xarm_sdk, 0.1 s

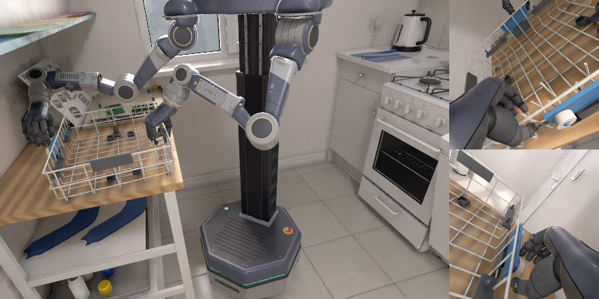R 524 -497 916, 16 20 -97, 70 67 25, 36, tips 15 21 124, 21 72 126, 4 73 125, -12 73 122, -27 75 109. L 331 -163 897, 0 0 -100, -76 65 0, 10, tips 15 -29 125, 15 -64 125, 6 -43 75, -10 -40 66, -21 -39 59. Base. Camera 924 474 1328, -73 -47 -50, -51 86 -6
right.set_servo_cartesian([524.0, -496.7, 916.1, 165.4, -2.0, 134.1])
right.set_gripper_position(322)
right.move_thumb(14.8, 21.1, 124.3)
right.move_index(21.4, 72.3, 125.6)
right.move_middle(3.9, 72.5, 125.0)
right.move_ring(-12.5, 72.6, 121.6)
right.move_little(-27.4, 74.8, 109.4)
left.set_servo_cartesian([331.5, -162.9, 897.3, -180.0, -0.1, -130.2])
left.set_gripper_position(88)
left.move_thumb(15.3, -28.9, 124.7)
left.move_index(15.5, -64.2, 125.0)
left.move_middle(6.0, -43.5, 74.7)
left.move_ring(-10.0, -40.5, 66.5)
left.move_little(-21.1, -39.5, 59.5)
base.move(0.0, 0.0, 0.0)

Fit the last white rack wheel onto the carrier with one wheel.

right.set_servo_cartesian([528.4, -499.5, 915.8, 167.0, -2.3, 136.5])
right.move_thumb(14.7, 21.2, 124.3)
right.move_index(21.4, 72.2, 125.6)
right.move_middle(3.9, 72.6, 124.9)
right.move_ring(-12.4, 72.6, 121.5)
right.move_little(-27.3, 74.8, 109.4)
left.set_servo_cartesian([331.6, -163.0, 897.4, -180.1, -0.1, -130.2])
left.set_gripper_position(72)
left.move_thumb(14.3, -30.8, 123.7)
left.move_index(15.0, -63.8, 124.9)
left.move_middle(5.9, -44.1, 75.3)
left.move_ring(-10.0, -40.6, 66.3)
left.move_little(-20.9, -39.5, 59.5)
base.move(0.0, 0.1, 0.0)
